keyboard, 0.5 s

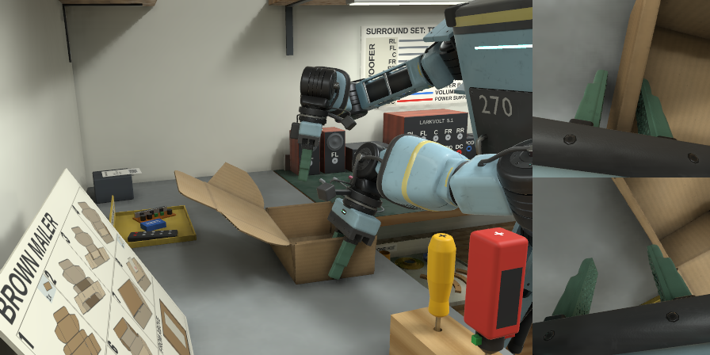R 79 268 1116, -18 98 -6, -13 -8 -99, 53. L 111 387 854, -41 91 -9, -23 0 97, 29. Base. Camera 1230, -1 24 97, 100 3 0

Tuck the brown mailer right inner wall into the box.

R> a19 r10 w40 k3 e18 l2 z3
